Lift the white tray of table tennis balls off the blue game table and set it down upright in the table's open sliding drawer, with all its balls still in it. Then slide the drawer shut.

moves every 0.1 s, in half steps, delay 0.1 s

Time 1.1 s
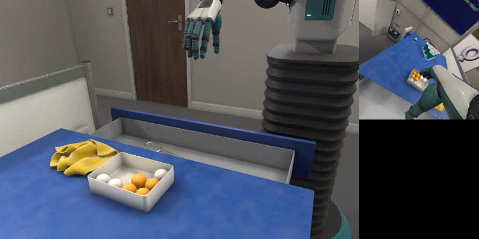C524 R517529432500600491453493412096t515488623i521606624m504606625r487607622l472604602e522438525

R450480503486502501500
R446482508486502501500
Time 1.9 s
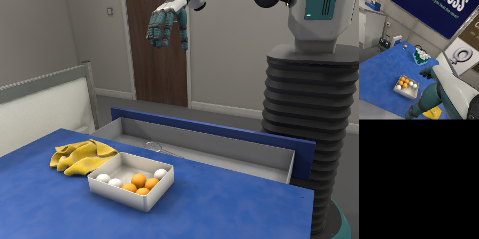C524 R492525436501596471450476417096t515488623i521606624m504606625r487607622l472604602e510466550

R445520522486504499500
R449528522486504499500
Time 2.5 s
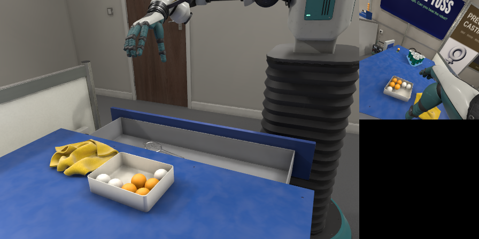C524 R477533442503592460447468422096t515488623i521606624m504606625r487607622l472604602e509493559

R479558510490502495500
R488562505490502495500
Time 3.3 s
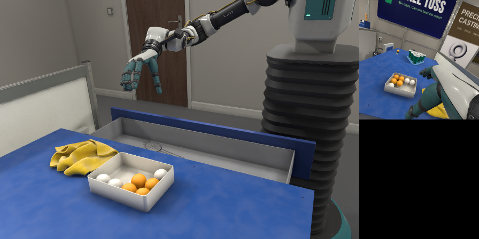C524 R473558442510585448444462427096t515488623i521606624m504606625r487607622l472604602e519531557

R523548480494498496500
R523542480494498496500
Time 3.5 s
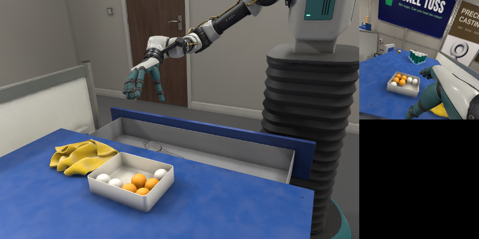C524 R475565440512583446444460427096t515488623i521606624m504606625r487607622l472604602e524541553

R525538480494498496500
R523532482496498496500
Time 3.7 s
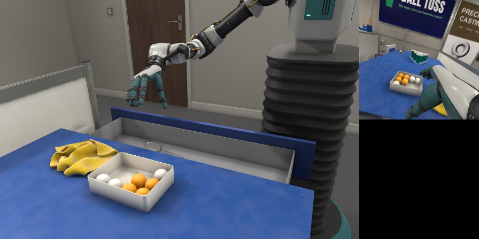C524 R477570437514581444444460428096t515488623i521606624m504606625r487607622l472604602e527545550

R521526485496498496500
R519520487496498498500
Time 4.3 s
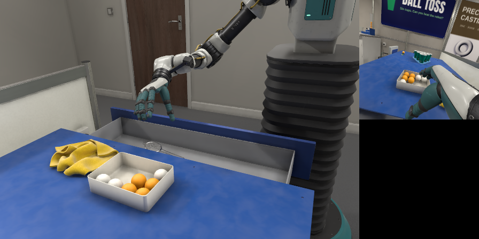C524 R482576434517579441445458428096t515488623i521606624m504606625r487607622l472604602e532551547

hold
hold
hold
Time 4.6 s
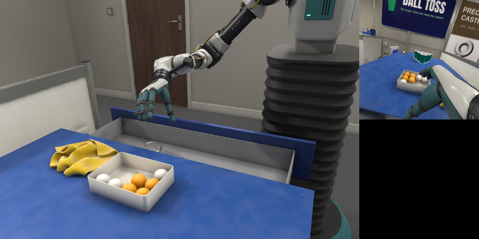C524 R482577433517579441445458428096t515488623i521606624m504606625r487607622l472604602e532551546

R504496500
R506494500
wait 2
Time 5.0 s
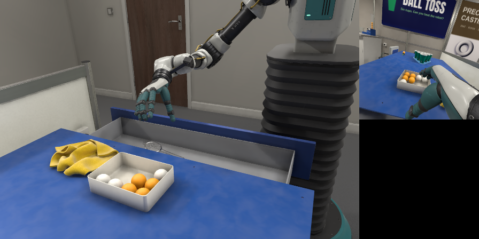C524 R483576433517579441445458428096t515488623i521606624m504606625r487607622l472604602e532551547

hold
R502496496502500500500t500509501i500491501m500491500r500491500l500493504
R499498490504498502500t500511501i500488501m500488500r500488500l500491505
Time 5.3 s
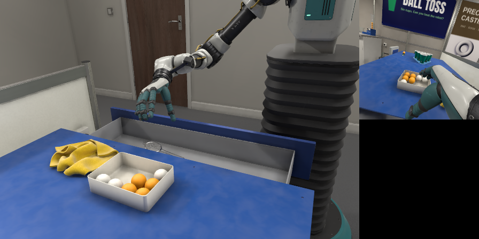C524 R483576433517579441445458428096t515488623i521606624m504606625r487607622l472604602e532551547

R492502478506494506500t500514501i500487500m500488500r500488500l501491504
R488506467511492509500t500512500i500489500m500488500r500488500l501490504
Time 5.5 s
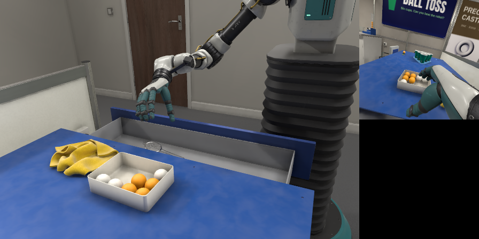C524 R483576433517580442445459427086t515496624i521597626m504598625r488599622l472599605e532552545

R485510457515490513500t500512500i500488500m500488500r500488500l500492502
R484512449519488515500t500512500i500488500m500488500r500488500l500484501
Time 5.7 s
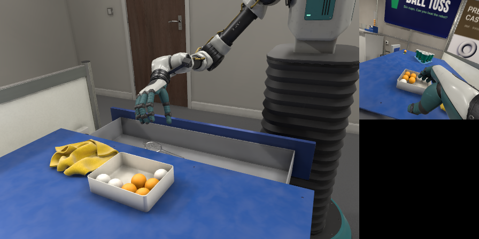C524 R481578429516583447450460423068t515505625i521588625m504589625r488589622l473591608e532555535

R484512443521486517500t500512500i500488500m500488500r500488500
R484512441521484517500t500510500i500488500m500488500r500488500l500489500
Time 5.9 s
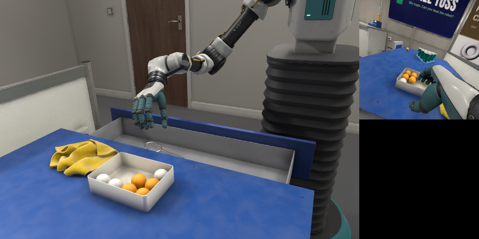C524 R479579425514586451454462420056t515511624i521581625m504583625r488583622l473584609e533555530

R482512441521484517500t500509500i500495500m500495500r500495500
R480514445521486517500t500502500i500496500m500495500r500495500l500496500
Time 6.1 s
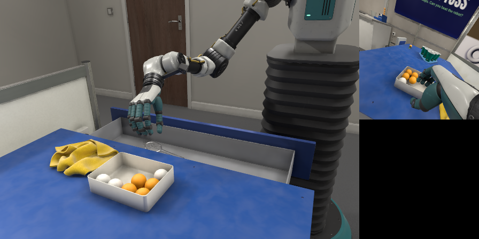C524 R477581419512590459461466414042t515518625i521574625m504575625r488576622l472576609e533555519

R483520451519488517500t500503500m500497500
R485528457515488515500t500503499i500497499m500498499
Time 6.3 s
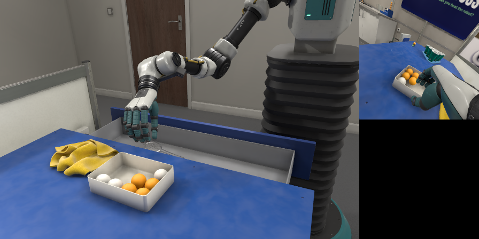C524 R475583413509594466467471410036t515522625i521572625m504573625r488573622l472573609e533553508

R492534472511492509500t501512498i500493499m500497499
R497534488t500504500i500498500m500499500
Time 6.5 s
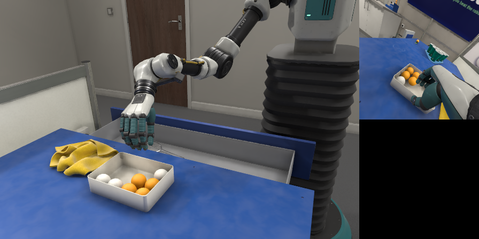C524 R473587409506596472473475407032t515523624i521570625m504571625r488571622l472572609e533551500

R502536500502500504500t500508499i500496500m500497500
R502532502t499495501i500504501m500501501
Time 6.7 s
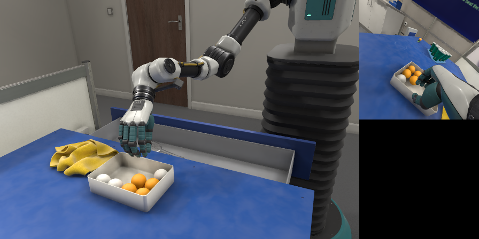C524 R472592407505597475474477406024t516529624i521566625m504569625r488571622l472572609e534549496

R504532502
R504528500
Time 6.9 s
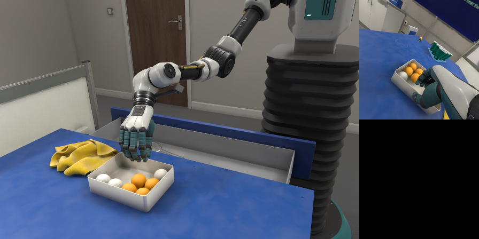C524 R472595408504597475475477406025t515528624i521567625m504569625r488571622l472572609e535549495

R504526500t500497500
R502520500
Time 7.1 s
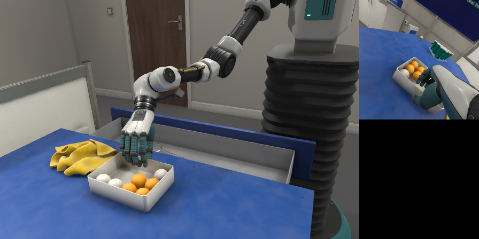C524 R472598407504597475475477406030t515525624i521570626m504570626r488571622l472572609e535549495

R502508502
hold
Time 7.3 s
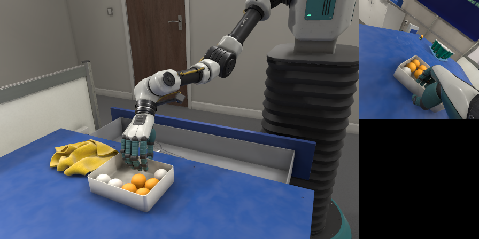C524 R472601407504597475475477406031t515524624i521570626m504570626r488571622l472572609e535549494

hold
hold
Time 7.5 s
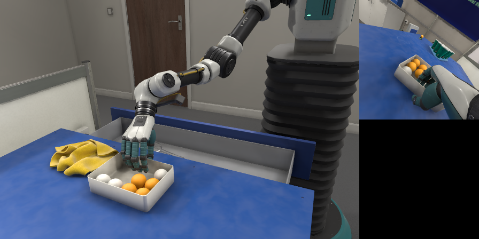C524 R472601407504597475475476406031t515524624i521570626m504570626r488571622l472572609e535549494

hold
Rt500505501i500494500m500494500r500495500l500495500
Rt500505501
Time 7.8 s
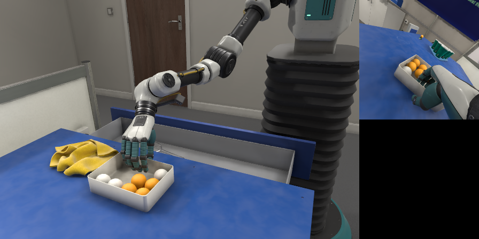C524 R472601407504597475475476406031t515524624i521570626m504570626r488570622l472572609e535549494

Rt500505500i500493500m500494500r500495500l500495500
Rt500506500i500493500m500494500r500494500l500495500
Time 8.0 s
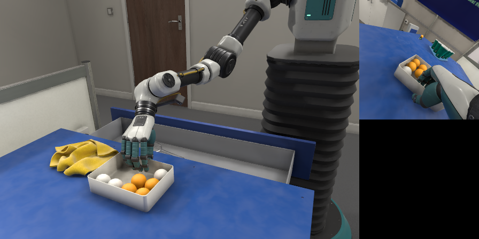C524 R472601407504597475475476406022t515528625i521565626m504565626r488566622l472568609e535549494

Rt500506500i500493500m500494500r500495500l500495500
Rt500506500i500493500m500494500r500494500l500495500
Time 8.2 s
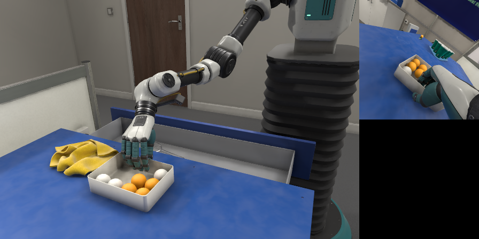C524 R472601407504597475475476406015t515531625i521560626m504561626r488563622l472565609e535549494

Rt500506499i500493499m500494499r500494500l500495500
Rt500506499i500493499m500494499r500494500l500495500
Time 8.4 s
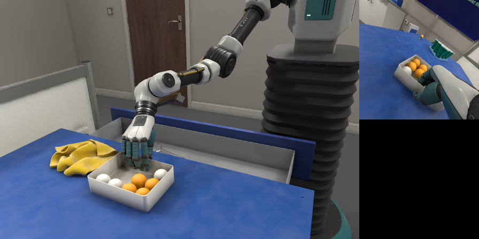C524 R472601407504597475475476406005t515535625i521555626m504557626r488558622l472561609e535549494

Rt500505500m500494500r500494500l500495500
Rt500501499i500499499m500501500r500492500l500493500
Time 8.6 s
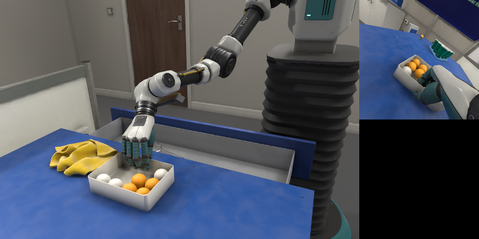C524 R472601407504597475475476406002t515537625i521554626m504553625r488555622l472558609e535549494

Rt502515494i499491496m500498498l500493500
Rt504529486i498484492m500495496
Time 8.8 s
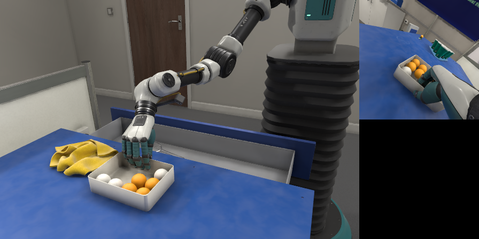C524 R472601407504597475475476406002t515537625i521554626m504553625r487551622l472554609e535549494

R504496500t505537479i498478489m501491495
Rt505534481i500478489r501494497
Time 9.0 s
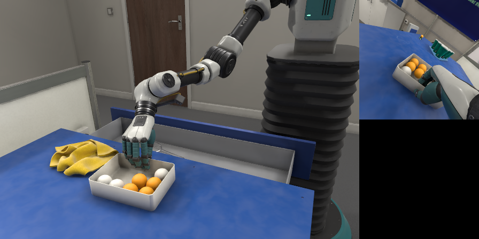C524 R472601407504597475475476406000t515541623i518553625m504552624r487550623l472551609e535549494

R504492500i501477489r501493496
R502488500
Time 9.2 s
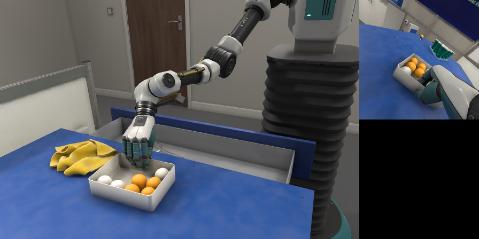C524 R472601407504597475475476406000t516541623i520554625m505552624r487549622l472551609e535549494

R502476502t504532482
R502460502
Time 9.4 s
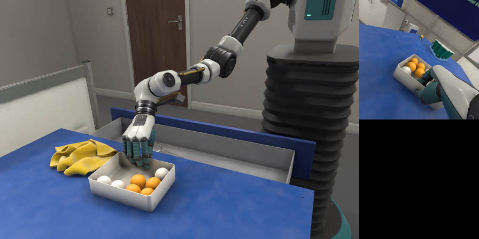C524 R472600407504597475475476406000t516541623i521554626m505552624r487548622l472551609e535549494

R502450502
R502448500
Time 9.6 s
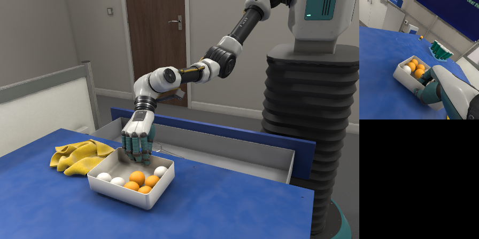C524 R472596407504597475475476406000t516541623i521554626m505552624r487548621l472551609e535549495

R502454498
R502466498
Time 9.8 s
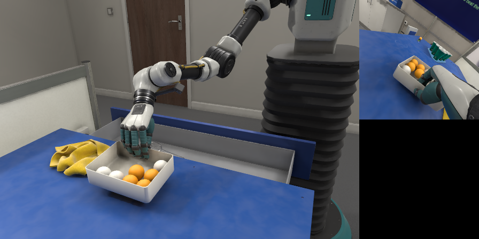C524 R472591407503597475475476406000t516541623i521554626m505552624r487548621l472551609e534549496

R502480500
R502490502
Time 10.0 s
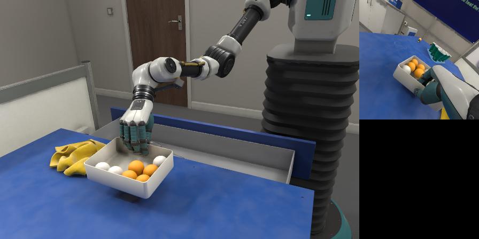C524 R472589407504597475475477406000t516541623i521554626m505552624r487548621l472551609e534549496

hold
hold
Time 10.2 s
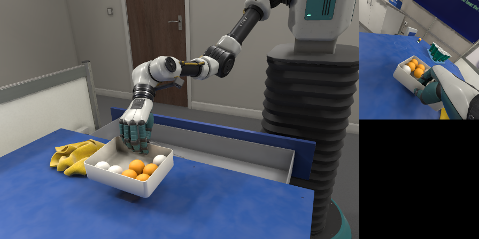C524 R472588407504597475475477406000t516541623i521554626m505552624r487548621l472551609e534549496

R511496507
R517498513t502532483i498476488
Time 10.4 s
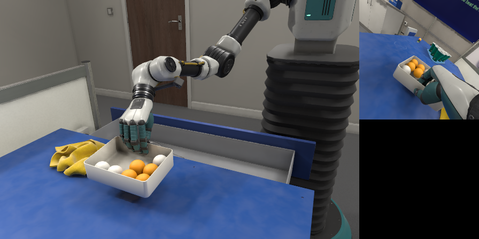C524 R472588407504597475475477406000t516541623i521554626m505552624r487548621l472551609e534549496

R530498526500498500500
R541496535
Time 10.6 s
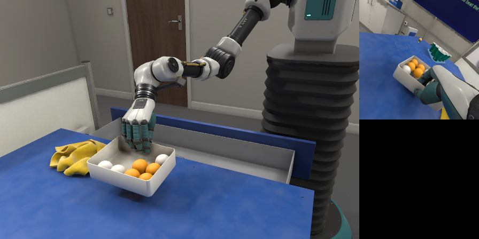C524 R475589409504597475475477406000t516541623i521554626m505552624r487548621l472551609e535552500

R560494550498496500500
R574494559498496500500
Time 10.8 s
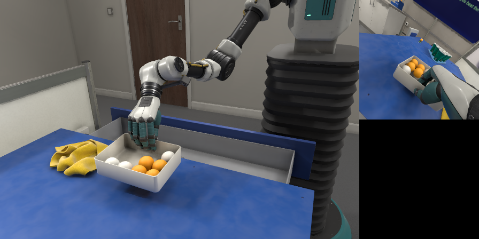C524 R478589413504597475475477406000t516541623i521554626m505552624r487548621l472551609e536554503

R585494564500494498500
R589494566500494498500
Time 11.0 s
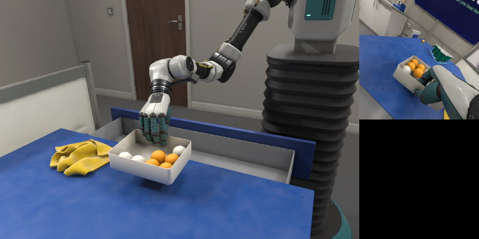C524 R486588419504597474477476406000t516541623i521554626m505552624r487548621l472551609e539559512

R589496564500494498500
R587500562500494500500
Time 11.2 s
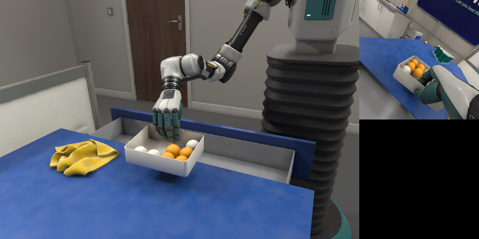C524 R497588427505597475479476405000t516541623i521554626m505552624r487548621l472551609e543563527

R589500562500494500500
R591500562
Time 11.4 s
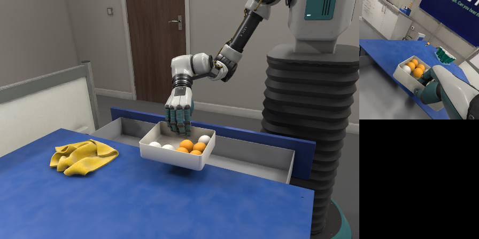C524 R504588432505597475481476405000t516541623i521554626m505552624r487548621l472551609e545563532

R591498564500494498500
R589498566500494498500
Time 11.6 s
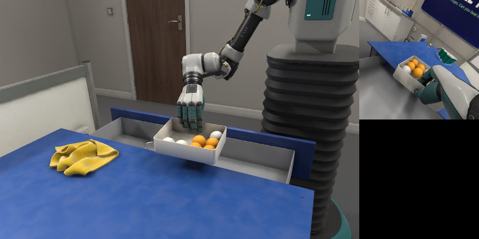C524 R513588438505597475482476405000t516541623i521554626m505552624r487548621l472551609e548564541

R587504568500494500500
R583518566500496500500
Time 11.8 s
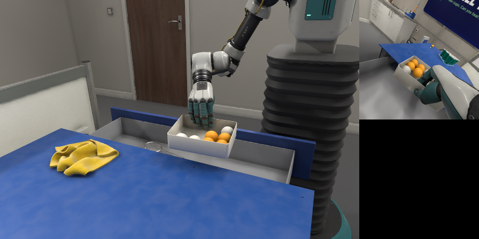C524 R521588445506597475484476404000t516541623i521554626m505552624r487548621l472551609e552563550

R564544550500496500500t501531483i498475487m500492496
R538568529
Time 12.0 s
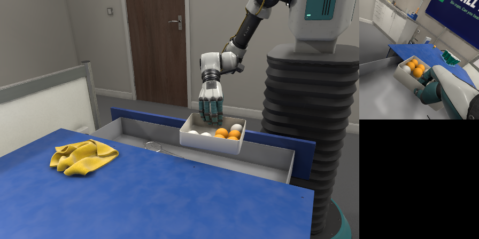C524 R529591452506597475485476404000t516541623i521554626m505552624r487548621l472551609e557562559

R517586511
R504592502
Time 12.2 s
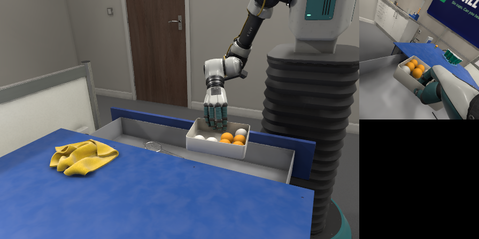C524 R533599455506597475486476404000t516541623i521554626m505552624r487548621l472551609e564563562

R500592496
R498586494
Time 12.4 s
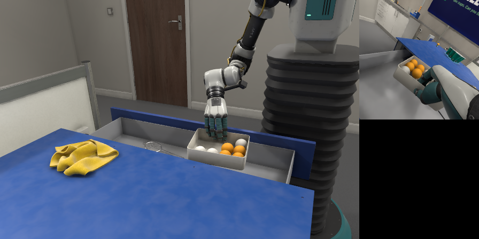C524 R533609455506597475486476404000t516541623i521554626m505552624r487548621l472551609e569565561

R495578482
R488564467500500500500
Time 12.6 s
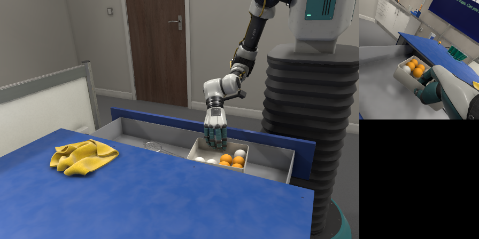C524 R532620454507597475486476404000t516541623i521554626m505552624r487548621l472551609e573568556

R483548453
R478536449
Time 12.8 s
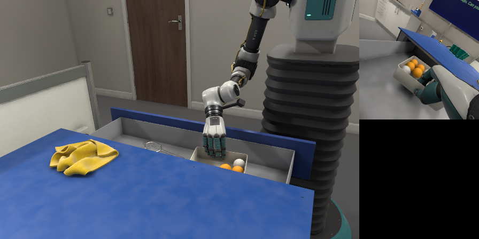C524 R531624450507597475486476404000t516541623i521554626m505552624r487548621l472551609e573569552

R476530448
R477528454
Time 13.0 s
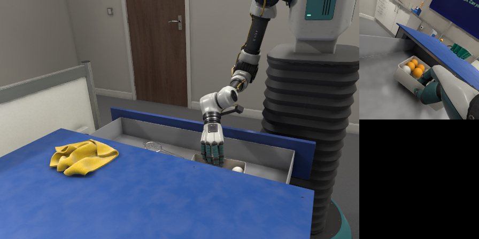C524 R528628445507597475486476404000t516541623i521554626m505552624r487548621l472551609e572571545

R482528467
R489526481
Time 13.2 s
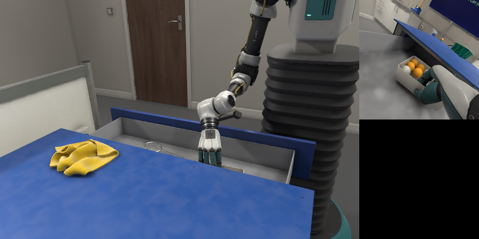C524 R526631440507597475486476404000t516541623i521554626m505552624r487548621l472551609e571572539

R495522492t500531483m499491495r502494497
R500514498
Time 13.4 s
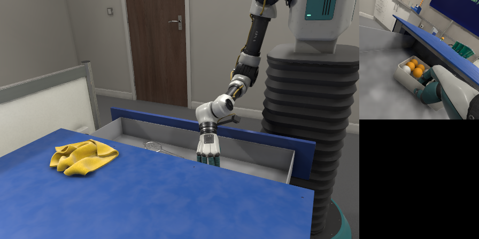C524 R525635439507597475486476404000t516541623i521554626m505551624r487548621l472551609e570572535

R502508502
Rt500531484m501493497
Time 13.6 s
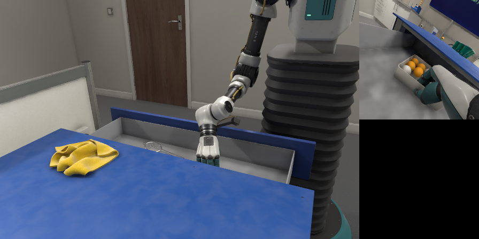C524 R525636439507597475486476404000t515541623i521553626m503551623r488548621l472551609e570572535

hold
hold
